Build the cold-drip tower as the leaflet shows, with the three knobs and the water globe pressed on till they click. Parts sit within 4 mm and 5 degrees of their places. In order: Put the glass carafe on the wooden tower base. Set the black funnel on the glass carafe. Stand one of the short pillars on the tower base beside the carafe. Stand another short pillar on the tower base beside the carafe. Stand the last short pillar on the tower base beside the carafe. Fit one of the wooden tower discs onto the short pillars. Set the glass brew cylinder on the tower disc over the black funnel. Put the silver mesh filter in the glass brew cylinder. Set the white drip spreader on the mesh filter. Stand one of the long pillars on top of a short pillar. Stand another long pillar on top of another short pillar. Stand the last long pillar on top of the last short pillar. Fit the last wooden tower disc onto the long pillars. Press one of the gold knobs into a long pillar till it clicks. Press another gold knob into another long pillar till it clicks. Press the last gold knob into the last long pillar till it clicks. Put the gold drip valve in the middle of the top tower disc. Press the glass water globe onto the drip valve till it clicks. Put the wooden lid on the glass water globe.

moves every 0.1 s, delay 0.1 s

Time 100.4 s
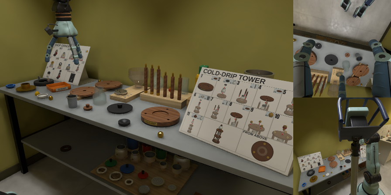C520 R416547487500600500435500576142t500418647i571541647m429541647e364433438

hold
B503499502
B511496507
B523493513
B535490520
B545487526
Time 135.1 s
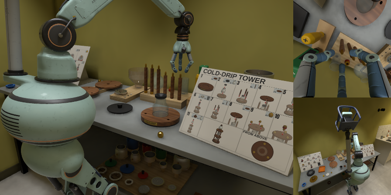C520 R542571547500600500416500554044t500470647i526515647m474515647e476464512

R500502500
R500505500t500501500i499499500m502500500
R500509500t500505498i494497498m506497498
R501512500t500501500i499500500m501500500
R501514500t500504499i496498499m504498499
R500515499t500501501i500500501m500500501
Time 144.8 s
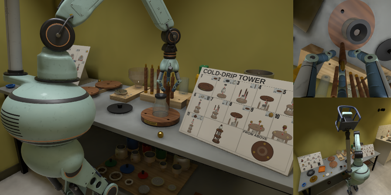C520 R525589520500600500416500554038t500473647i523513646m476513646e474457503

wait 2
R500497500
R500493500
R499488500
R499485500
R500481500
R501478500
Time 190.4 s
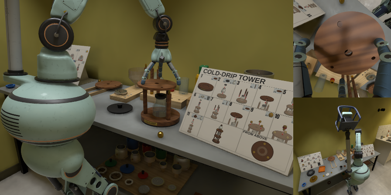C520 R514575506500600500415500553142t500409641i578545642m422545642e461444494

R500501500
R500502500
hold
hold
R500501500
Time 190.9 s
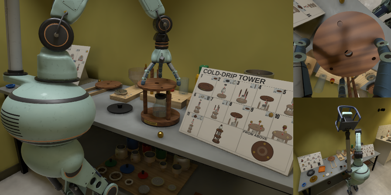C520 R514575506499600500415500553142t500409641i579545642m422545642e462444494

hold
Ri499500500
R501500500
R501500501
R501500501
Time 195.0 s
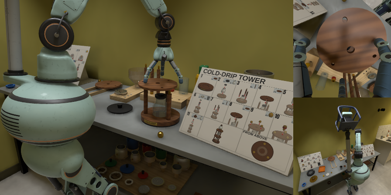C520 R516573508500600500415500553142t500409641i578545641m422545642e462444495

hold
hold
R498500499t500497498i503501498m497502498
R496499497t500493495i506503495m494504495
R495499496t500489492i510506492m489506492
R494499495t500495497i505503496m495503496
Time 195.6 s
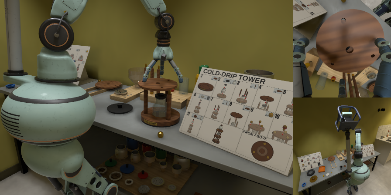C520 R516573507500600500415500553142t500406639i581546640m420547640e461444494

R492500494t500489491i511507492m489506492
R491501493t500492493
R491503494
R493506495i502501498
R496509497
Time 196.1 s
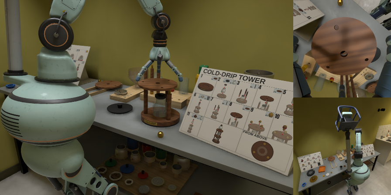C520 R511573504500600500415500553142t500393628i594555630m406554630e459442493

R498510499
R499510500
R500510500
R500508500
R500506500
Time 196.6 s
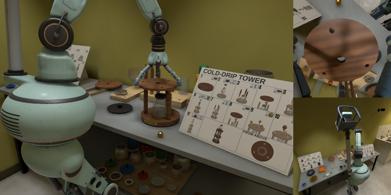C520 R510578503500600500415500553142t500392628i593554630m406554630e462444494

R500506500
R500506500
hold
R500501500
hold
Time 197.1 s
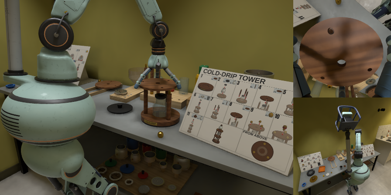C520 R510581503500600500415500553142t500392628i593554630m406554630e464446494

hold
Rt500501501i498499502m502499502
Rt500505504i493496506m507496506
Rt500502501i498498502m502499502
Rt500506504i492495506m508495506
Rt500503502i499500500m501500500
Rt500507505i493496505m507496505
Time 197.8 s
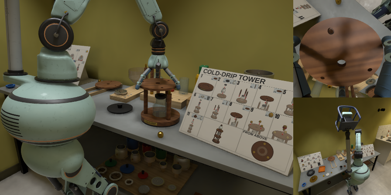C520 R510581503500600500415500553142t500397631i587550635m412551635e464446494

Rt500507507
Rt500499500i500499500m501500500
Rt500503502i493496504m507496504
Rt500510504i485491508m514491508
Rt500512506i483491509m516490509
Rt500511505
R500501500
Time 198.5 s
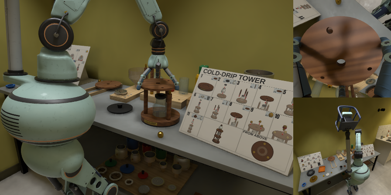C520 R510581503500600500415500553142t500402635i583548638m416548637e464446494

Ri485491508
Rm515491508
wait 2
R500500500
hold
R500499500
R500497500
R500497500
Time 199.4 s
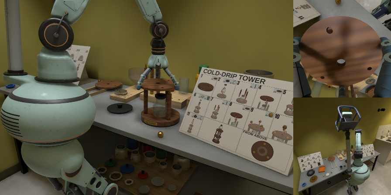C520 R510581503499600500415499553142t500402635i583548638m417548637e464445494

R500497500
R501497500
R501498501500498499500
R502499501500497499500
R502499501500496500500
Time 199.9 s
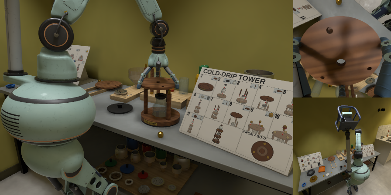C520 R510580503500600500414500552142t500402635i583548638m417548637e463445494

R503499502500495500500
R503499502500494500500
R503500502500494500500
R504500502500494500500
R504500503500494500500
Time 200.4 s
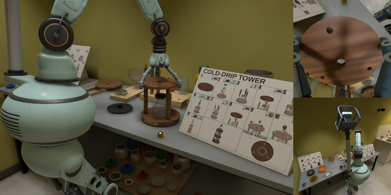C520 R512580504500600500410500543142t500402635i583548638m417548637e463445494

R503499502500494500500
R502499502500494500500
R502499501500495500500
R502500501500496500500
R502500500500497500500
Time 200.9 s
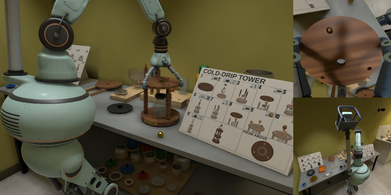C520 R514579505500600500405500532142t500402635i583548638m417548637e464446495

Ri486491507m513491507
hold
hold
R500500500
R500501501
R500502501
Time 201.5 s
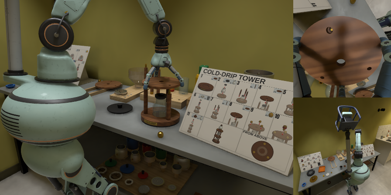C520 R514580505500600500405500530142t500402635i582547638m416547637e464446495

R500502500
R500503500
R500503500
R500504500
R500504500
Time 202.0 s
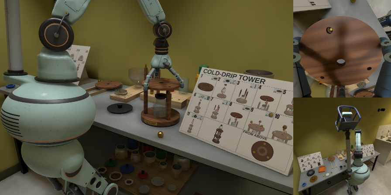C520 R514581506500600500405500530142t500402635i582547638m416547637e465447495

R500504500
R500504499
R500504499
R499504500
R499504501t500511506i488491507
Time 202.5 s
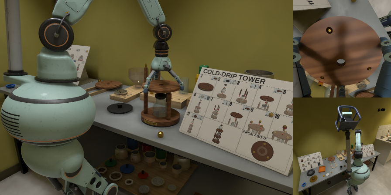C520 R514584505500600500405500530142t500402635i582547638m416547637e467448496

R500504500
R500504500
R500504500
R500504500
R500504500
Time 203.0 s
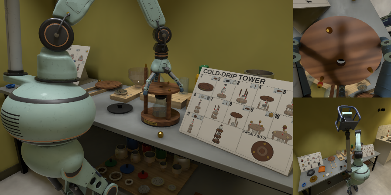C520 R514587505500600500405500530142t500402635i583547638m417547637e469450497

R500503500
R500503500
R500499500
hold
hold
hold
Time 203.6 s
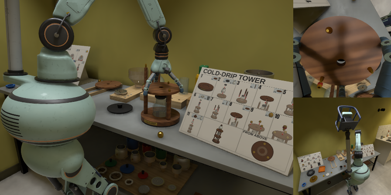C520 R514587505500600500405500530142t500402635i583547637m417547637e469450497

hold
Rm512491507
R500501500t500506503i493496504m506495504
Rt500499500i500500501m500500501
Rt500498498i502501498m498501498
Rt500496497i503502498m497502498
Rt500493494i510506492m490506492
Rt500492494i511507492m489507492
Rt500495496i507505494m493505494
Rm497502498
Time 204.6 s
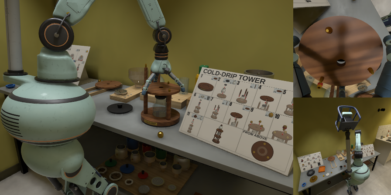C520 R514587505500600500405500530142t500393629i593553631m407553631e469450497

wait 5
Rt500499500
hold
hold
hold
R500497500
R500494500
R499491500
R500489500
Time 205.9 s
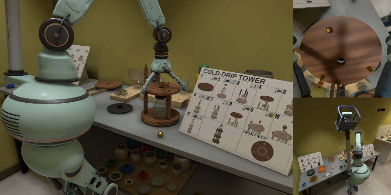C520 R514585505500600500405500530142t500391627i593554630m404555629e468449496

R500485500
R500482499
R500481499
R500481500i500500501m501499501
R500479501500502500500t500503502i495497504m505497504
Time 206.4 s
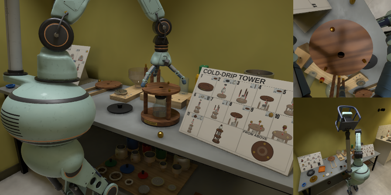C520 R514577505500600500405500530142t500391627i593554630m404555629e463445494

R501479502500504500500t500505503i495497503m505497503
R503480504500506501500t500504504i497498502
R505482508500508501500t500509508i497498502m507496505
R507486512500510501500t500505504i496498503m505498503
R509490515500511501500t500511508i491495507m509495507
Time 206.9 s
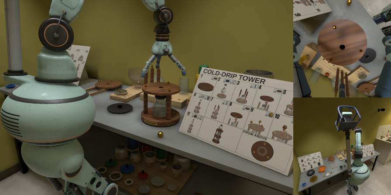C520 R515566507500600500408500539142t500397633i589551633m410551633e456441493

R510494517500512501500t500505504i491495507m509495507
R510498518501512501500t500509507i489493509m510494508
R510499519501513501500t500511507i493496505m510494507
R510499519501514500500t500512507i491495506m509495506
R510500519501514500500t500511504i493496503m510494503
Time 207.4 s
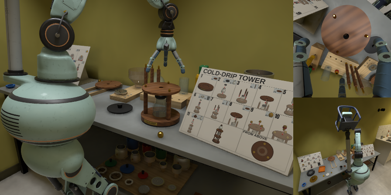C520 R520563516498600501419498559142t500410643i577544643m424544643e459443496

R511501518501514500500t500508501i490494502m508495501
R511501518501515501500t500506500i489494500m510494500
R511500518501516501500t500504500i490494500m508495500
R512500519501517500500t500505500i490495500m509495500
R512500519501516500500t500509500i492495500m508495500
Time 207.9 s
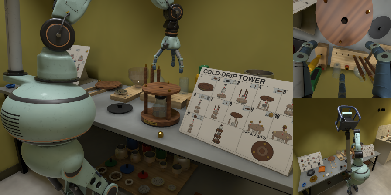C520 R526563527497600502439497579129t500424647i561535647m439535647e463447500

R512500519501516500500t500510500i491495500m509495500
R511501519501517500500t500509500i492495500m508495500
R510501518501517500500t500508500i496498500m505497500
R511500518501516500500t500508500i492495500m509495500
R511500518502516500500t500508500i496498500m505498500
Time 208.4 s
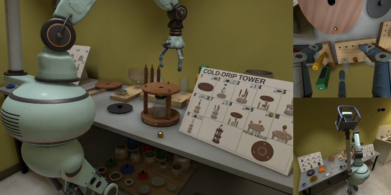C520 R532563537498600504468495594102t500438647i550529647m451528646e467452504

R510501518502517500500t500508500i496498500m505498500
R511501519501517500500t500508500i496498500m504498500
R511501519501516500500t500508500i496497500
R510500518501516500500t500497500i498499500m502499500
R510500517501515500500t500503499i491495499m509495499
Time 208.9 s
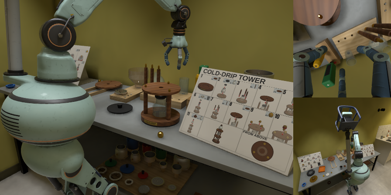C520 R538564548500600507501493600082t500451647i543524647m458524646e472459509

R510500518502515499500t500501500i499500500m501499500
R509500519502515499500t500509499i492495499m507495499
R509500519501514500500t500502500i502501500m497502500
R509500518501513500500
R510500518501513499500
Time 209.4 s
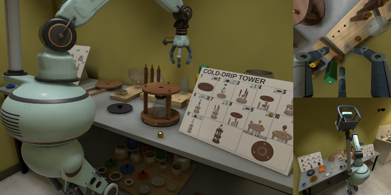C520 R544564559502600508529492595072t500455646i538522646m463522646e475464514

R509501518501512499500
R509503518501511500500
R510505518501510500500
R510509516501509499500
R508513513500508499500
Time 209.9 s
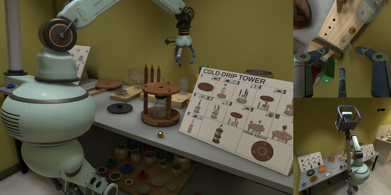C520 R549565568504600509549490587077t500454646i540523646m460524646e478473519

R506516508
R504517504501502500500
R502515502
R500514501
R500513501
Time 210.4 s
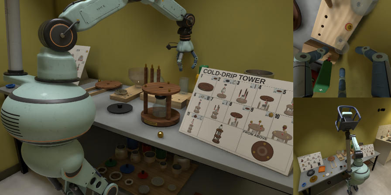C520 R551573572505599509554490583077t500454646i540523646m460524646e481478521

R500511500
R500509500
R500508501
R500507501
R500507501
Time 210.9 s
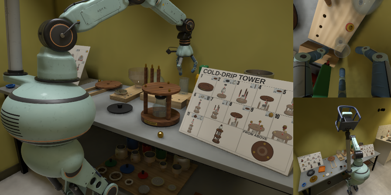C520 R551579572505599509554490584077t500454646i540523646m460524646e482482522

R501506500
R501505500
hold
hold
R500500500
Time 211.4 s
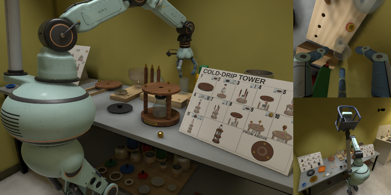C520 R551581572505599509554490584077t500454646i540523646m460524646e483483522

hold
Rm500499500
R500502500
R500505500t500501500i499500500
R501508501t500505500i493496500m507496500
R501511501t500503500i497498500m503499500
R501512501t500505499i493496499m507496499
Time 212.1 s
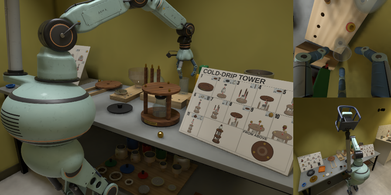C520 R552584572505599509554490584071t500456646i537521646m463521646e483484523

R501512501t500500501i501501500m499500500
R501511501t500499501
R501510501
R500508501
R500507501
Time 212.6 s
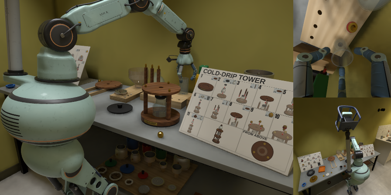C520 R552590573505599509554490584070t500457647i537522646m463521646e484488524

R500507501
R501506500
R501503500
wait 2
Rt500501499i500499500m501500500
Rt500505499i495497500m505497500
R499499501t500505500i496498501m504498501
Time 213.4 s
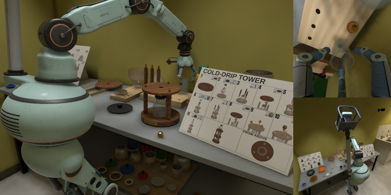C520 R552593573505599509554490584069t500457647i537521646m463521646e485490524

Rt500505500i497498500
Rt500505499i494497499m506497499
Rt500504500i496497500m504498500
Rt500499500i496498500m505498500
Rt500501500i499499500m502499500
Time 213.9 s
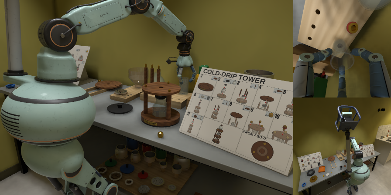C520 R552593573505599509554490584056t500464646i531518646m469518646e485490524

Rt500506499i493496498m508495498
Rt500512497i488493496m513492495
Rt500513496i486492495m515491494
hold
Rm514491495
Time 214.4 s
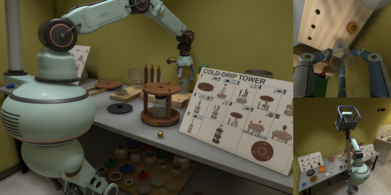C520 R552593573505599509554490584053t500465646i529517646m471517646e485490524

Rt500511497
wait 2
R500498500
R500495500
R500491499
R500488499
R500485500
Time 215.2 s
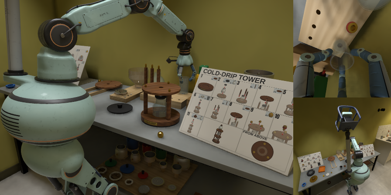C520 R552590573505599509554490584053t500465646i529517646m471517646e484488524

R500484501m513490495
R500480500
R500477499
R499474497
R498472495
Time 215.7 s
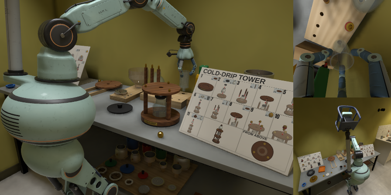C520 R552581573505599509554490584053t500465646i529517646m470517646e483484523

R495471491
R492472486
R489473482
R487476480
R487477479
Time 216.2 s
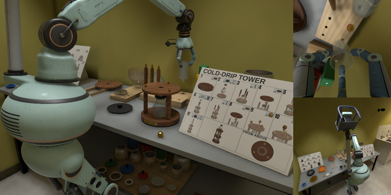C520 R549566567505599509554489584053t500465646i529517646m470517646e478471518

R487477478
R487477477
R487476477
R487478476
R486480474m513489495
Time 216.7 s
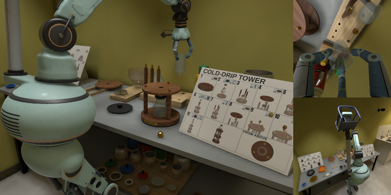C520 R541552554505599510554489584053t500465646i529517646m470517646e467453508

R485486473
R484491472
R484495471
R484498471
R484499471499500500500
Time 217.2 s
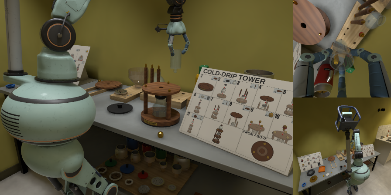C520 R534547540505599510554489584053t500464646i529516646m470516646e460445501

R484498472
R486498474
R487500475
R488501476
R489500478
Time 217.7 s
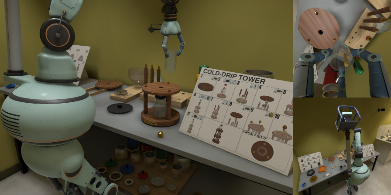C520 R525546524506599509554489584053t500464646i529516646m470516646e451438493

R489500479
R489500481
R490500483
R491500484
R492500485
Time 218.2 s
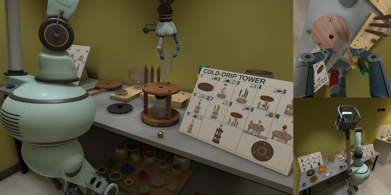C520 R519547513506599509554489584053t500464646i529516646m470516646e446435489

R492501486
R493503487
R494505489
R495505492
R497505494
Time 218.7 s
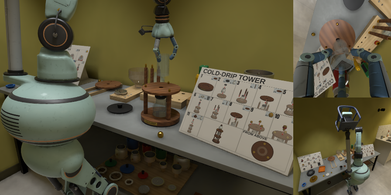C520 R516548507506599509554489584053t500464646i529516646m470516646e444434488

R498506496
R499507498
R500506500t500512496i488492496m513490495
R500505500
hold
